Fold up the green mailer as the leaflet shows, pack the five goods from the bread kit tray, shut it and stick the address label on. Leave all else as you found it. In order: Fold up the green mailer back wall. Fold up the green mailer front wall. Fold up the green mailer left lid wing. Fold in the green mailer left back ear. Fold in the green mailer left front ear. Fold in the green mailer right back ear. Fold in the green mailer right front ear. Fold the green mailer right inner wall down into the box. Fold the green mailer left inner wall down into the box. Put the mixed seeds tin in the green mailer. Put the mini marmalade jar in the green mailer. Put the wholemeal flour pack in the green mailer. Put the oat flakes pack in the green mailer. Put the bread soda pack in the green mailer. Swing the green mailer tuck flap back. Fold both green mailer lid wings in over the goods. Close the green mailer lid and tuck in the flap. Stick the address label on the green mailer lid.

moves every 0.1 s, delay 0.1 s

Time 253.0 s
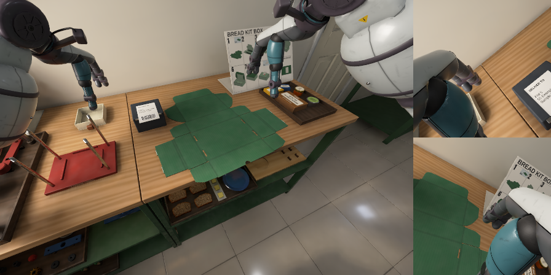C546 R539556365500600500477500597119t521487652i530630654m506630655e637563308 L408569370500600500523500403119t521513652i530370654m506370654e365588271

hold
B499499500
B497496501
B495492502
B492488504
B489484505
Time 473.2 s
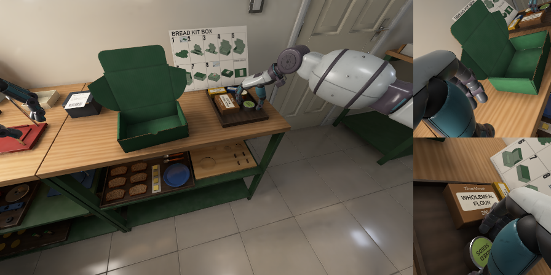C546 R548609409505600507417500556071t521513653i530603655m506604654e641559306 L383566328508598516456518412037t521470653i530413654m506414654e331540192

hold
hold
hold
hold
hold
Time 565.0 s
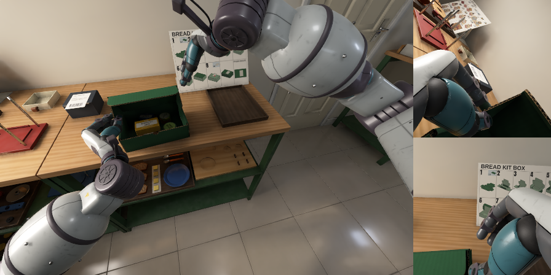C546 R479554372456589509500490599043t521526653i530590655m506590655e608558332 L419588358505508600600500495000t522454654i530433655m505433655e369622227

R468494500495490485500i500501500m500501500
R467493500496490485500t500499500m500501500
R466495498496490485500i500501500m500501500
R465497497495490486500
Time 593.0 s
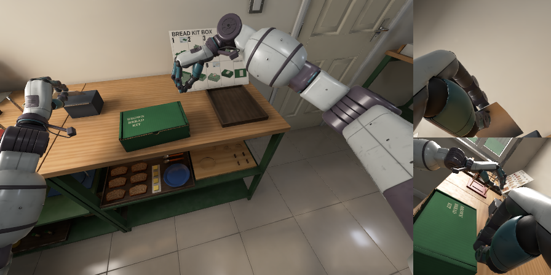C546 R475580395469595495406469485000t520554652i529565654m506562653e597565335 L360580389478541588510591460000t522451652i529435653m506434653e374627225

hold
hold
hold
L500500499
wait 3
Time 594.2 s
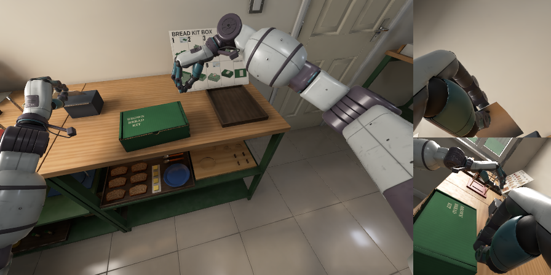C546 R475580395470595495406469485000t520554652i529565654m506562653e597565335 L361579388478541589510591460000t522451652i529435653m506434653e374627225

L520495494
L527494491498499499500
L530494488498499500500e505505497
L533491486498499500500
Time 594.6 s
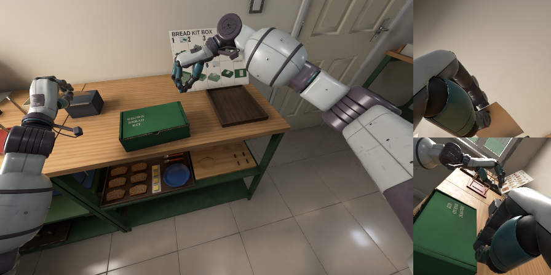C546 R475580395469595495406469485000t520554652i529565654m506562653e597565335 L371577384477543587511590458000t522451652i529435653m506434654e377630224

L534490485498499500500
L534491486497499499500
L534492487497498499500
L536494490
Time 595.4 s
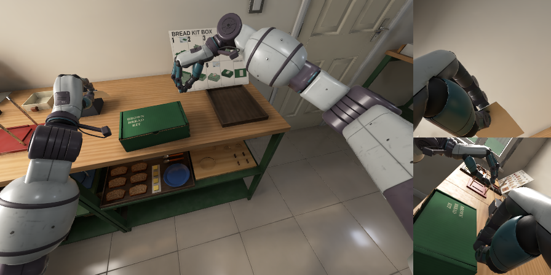C546 R475580395470595495406469485000t520554652i529565654m506562653e597565335 L399573376475548584514588454000t522451652i529435653m506434653e389637228

L537500497
L538501497499499499500
L539501496498499499500e526510512
L540500496
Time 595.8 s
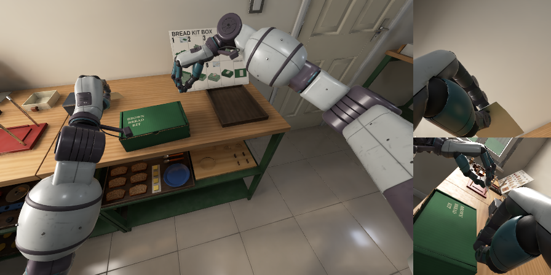C546 R475580395470595495406469485000t520554652i529565654m506562653e597565335 L414573374474550582516587452000t522451652i529435653m506434653e400642233

L539498497498499500500
L539500498
L538501498e528507512
L537503497498499499500
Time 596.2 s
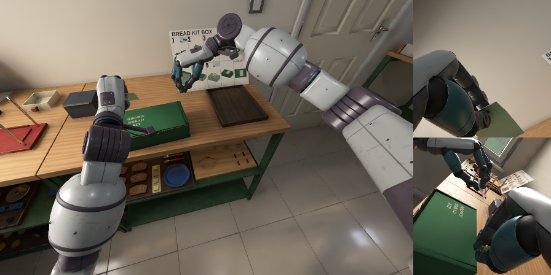C546 R475580395470595495406469485000t520554652i529565654m506562653e597565335 L428573373473552581516586451000t522451652i529435653m506434653e409644237

L537503496e527505509
L537503496e512499510
L535503496499500500500e503497511
L530503497498499500500e498495514
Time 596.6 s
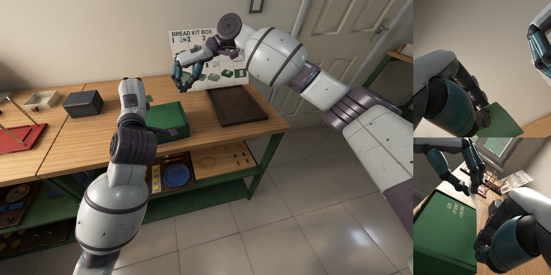C546 R475580395470595495406469485000t520554652i529565654m506562653e597565335 L444574371472553580517585450000t522451652i529435653m506434653e418646242

L525502499e496493514
L518502500
L512502500
L506501500e503500503
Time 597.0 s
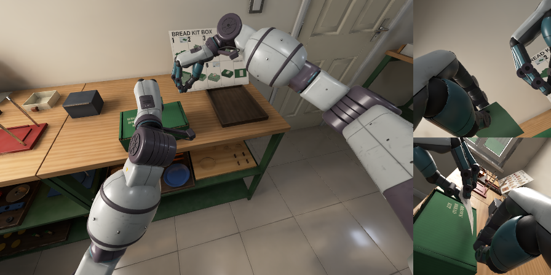C546 R475580395470595495406469485000t520554652i529565654m506562653e597565335 L452575371472554579518584449000t522451652i529435653m506434653e418645245

hold
hold
L500501500
hold
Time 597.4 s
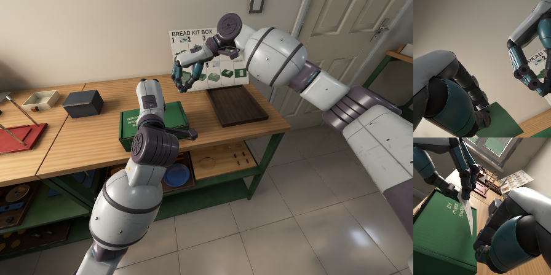C546 R475580395470595495406469485000t520554652i529565654m506562653e597565335 L453575371472554579518584449000t522451652i529435653m506434653e418644246

hold
hold
hold
L499500500
L499502500
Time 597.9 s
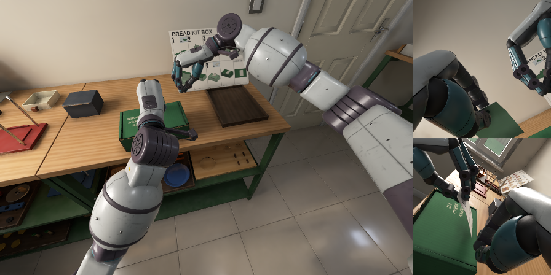C546 R475580395469595495406469485000t520554652i529565654m506562653e597565335 L453575371472554579518584449000t522451652i529435653m506434653e418645246

L500504501
R499500499 L500507502500499499500
R498500499t504521491i500484493m500495498 L500509502
R495501497500499499500m500496498 L500511500
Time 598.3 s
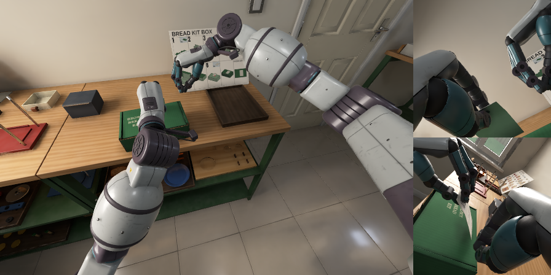C546 R475580395469595495406469485000t520554652i529565654m506562653e597565335 L453577371472554579519584449000t522451652i529435653m506434653e419645245

R491503496501499498500i500483493m500495498e494495503 L500511498
R484504494501498497500t503515494i501488495m500499499 L500511496
R479505493501497495500t502504499i501496498m500503500 L501510494e497503490
R475507492501496494500t501492501i501505500m500509501 L502512494
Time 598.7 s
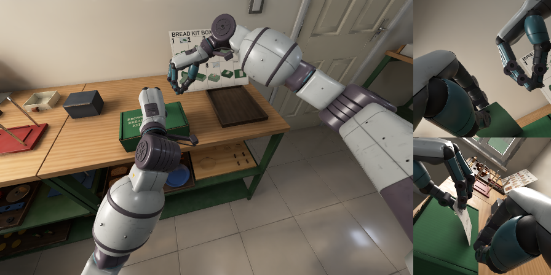C546 R471581393472596495406472483000t520554652i529565654m506562653e595564336 L453582370472554579519584449000t522451652i529435653m506434653e419647241

R473506492502496494500t501494501i500503500m500505501 L502511494
R475506491502496494500t501492501i500505500m500507501e478492509 L502510495
R476508489501496494500i500503500m500503501 L502509494
R476509490501497495500t500494501i500506501m500506501 L502509495
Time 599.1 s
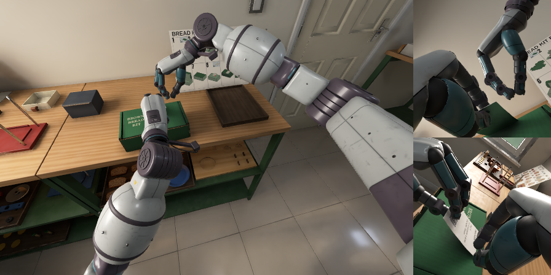C546 R461584390481598496405481477003t521546653i530570654m506570654e586562340 L454586368472554579519584449000t522451652i529435653m506434653e419648237

R475511490501497495500t500497500i500502500m500502500 L501508496
R476512491502497495500t500495500i500505500m500505500 L500509498
R478510491502497495500t500499500i500501500m500501500e481495504 L500509498
R483508492t500496500i500504500m500504500 L501509498
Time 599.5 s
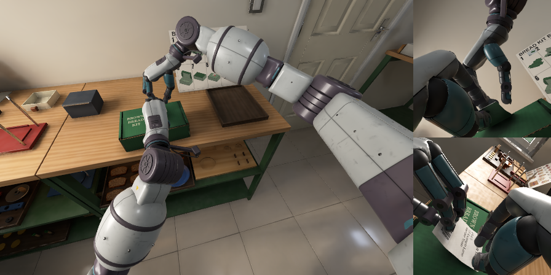C546 R451589385489599497405489472014t521541653i530575654m506575654e575560343 L454590366472554579519584449000t522451652i529435653m506434653e420649232

R488505494501499498500t500494500i500505500m500505500 L501507498
R494504496i500505500
hold
Rt500499500 L500500500
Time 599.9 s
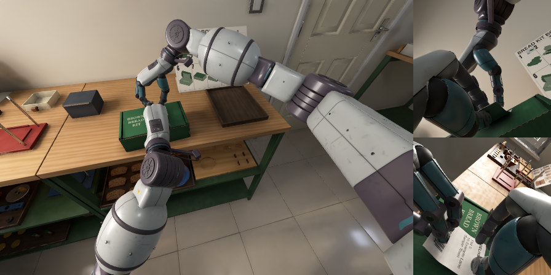C546 R447590384491600498405491471023t521536653i530580654m506580654e572560344 L454592366472554579519584449000t522451652i529435653m506434653e420650231

R501501500
hold
hold
hold
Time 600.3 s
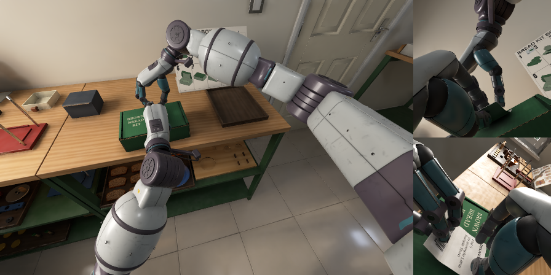C546 R447590384491600498405491471024t521535653i530580655m506580654e572560343 L454592366472554579519584449000t522451652i529435653m506434653e420650231

hold
R500502500
R500503500
R500504500
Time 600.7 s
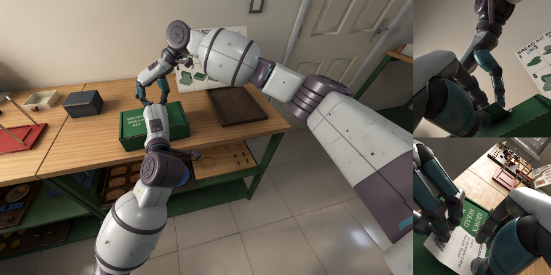C546 R447591384491600498405491471024t521535653i530580655m506580654e572561343 L454592366472554579519584449000t522451652i529435653m506434653e420650231

R500504500
R500504500
R500504500
R500503500
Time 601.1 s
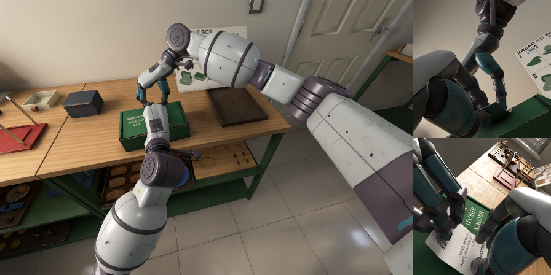C546 R447592384491600498405491471024t521535653i530580655m506580654e572561343 L454592366472555579519584449000t522451652i529435653m506434653e420650231

R500503499
R500503499
R500504500
R500504501
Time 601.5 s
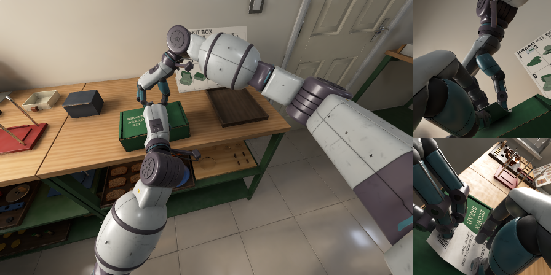C546 R447594384491600498405491471024t521535653i530580655m506580654e572562343 L454592366472554579519584449000t522451652i529435653m506434653e420650231

R500505500
R500505500
R500500500
Lt501491497i500507498m500504498
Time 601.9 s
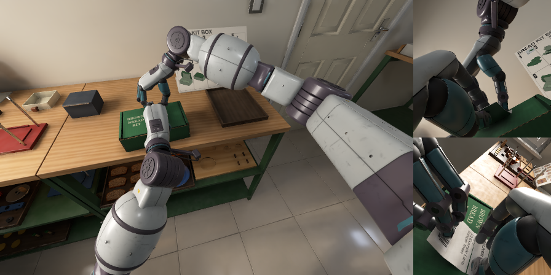C546 R448594384491600498405491471024t521536653i530580655m506580654e572562343 L454592366472554579519584449000t522451652i529435653m506434653e419650231

Rt500499501
hold
hold
hold
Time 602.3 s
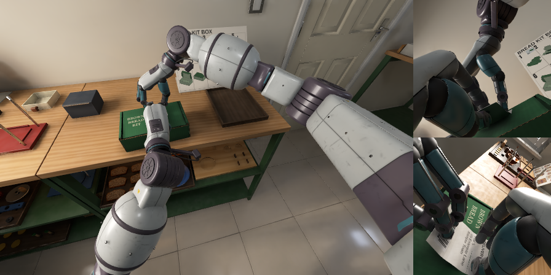C546 R448594384491600498405491471024t521536654i530580655m506580654e572562343 L454592366472554579519584449000t522451652i530435654m506434653e420650231

hold
R500502500500499499500
R499503500500499498500
R498504499501500497500
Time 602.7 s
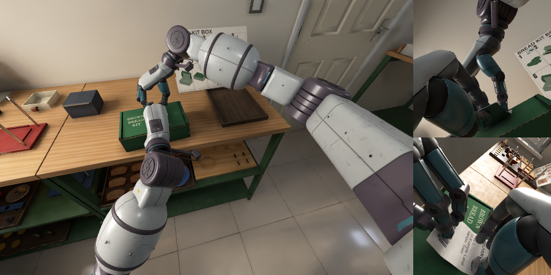C546 R448594384492600498405492470023t521536653i530580655m506580654e572562343 L454592366472554579519584449000t522451652i530435654m506434653e419650231

R498504499501500497500t501498500
R499504500501500497500
R499504500500500497500
R499503500500500498500t501498500
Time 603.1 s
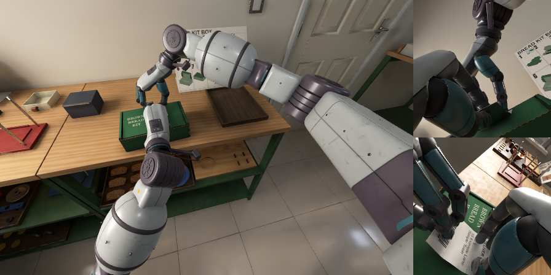C546 R447594384496600499405496470024t521536653i530580655m506580654e570561344 L454592366472554579519584449000t522451652i530435654m506434653e419650231

R499503500501500498500
R499504500501500498500
Rt501498500
hold
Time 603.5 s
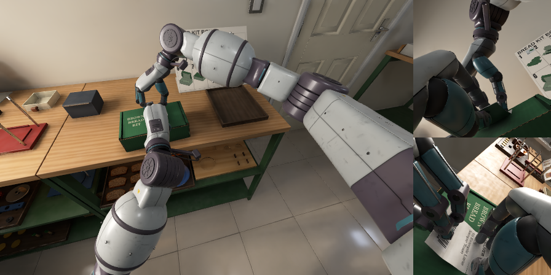C546 R447595383500600500405500470025t521535653i530580655m506580654e568559344 L454592366472554579519584449000t522451652i530435654m506434653e420650231

hold
R501504500
Rt501500500i500499500
Rt501504500i500497500m500499500
Rt501507499i500495499m500498500
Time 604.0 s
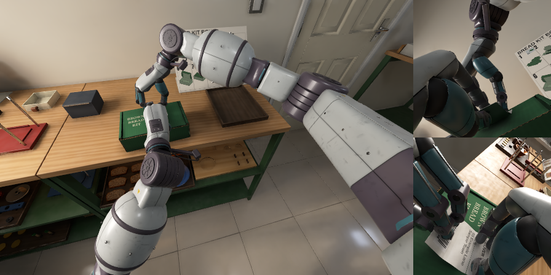C546 R447595383499600500405499470025t521535653i530580655m506580654e569559344 L454592366472554579519584449000t522451652i530435654m506434653e419650231

Rt501508498i500494498m500497499
Rt501506499i500497499m500499500
Rt500502500i500501500
Rt500497501i500503501m500502501
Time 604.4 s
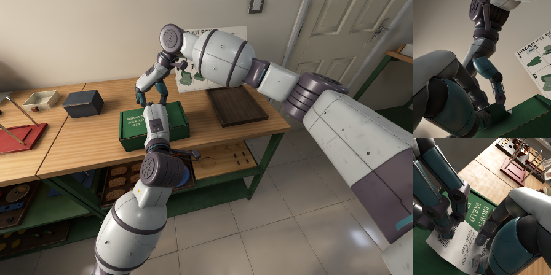C546 R447595383499600500405499470015t522541651i530575653m506578653e569559344 L454592366472554579519584449000t522451652i530435654m506434653e419650231

Ri500503501
R500504500t499496501i500503501 L500499500t501494498i500505498m500503499
Lt500499500i500501500m500501500
Rt499496501 L501498498t500501500i500499500m500499500
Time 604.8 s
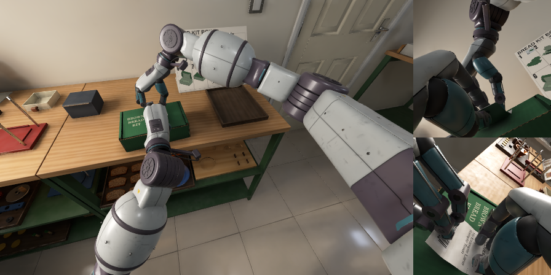C546 R447595383499600500405499470016t522541652i530577654m506578654e569559344 L454591366472554579519584449000t522451652i530435654m506434654e420650231

L502497495
L503496492t500499500i500501500m500500499
Rt499496501 L503495487i500499500
Ri500502500 L504495483t500500499i500498500m500498500
